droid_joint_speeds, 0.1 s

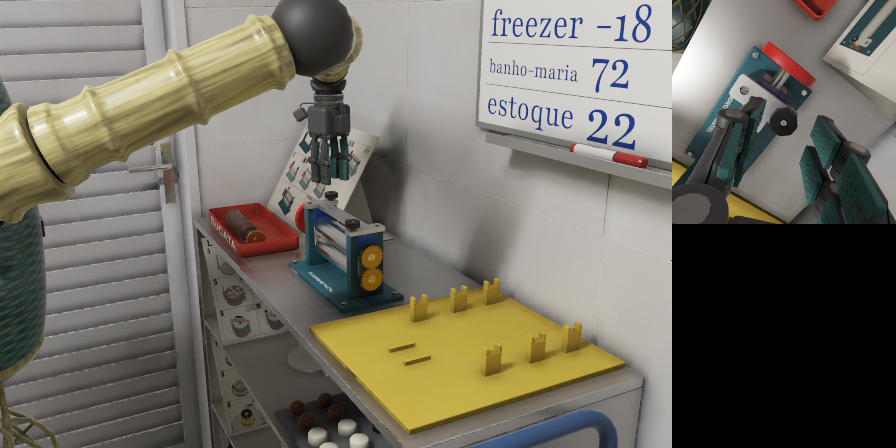R joints 113 17 69 85 114 80 -43, 797 56 214, 0 -1 -100, 97 26 -1, 44. Torso joints 695. Base. Camera 88 -1170 546, 48 82 -30, 86 -51 -2

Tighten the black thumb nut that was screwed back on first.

[-0.06, 0.01, -0.02, 0.01, -0.05, -0.04, -0.09, 0.61, -0.001, 0.000, 0.000, 0.00]
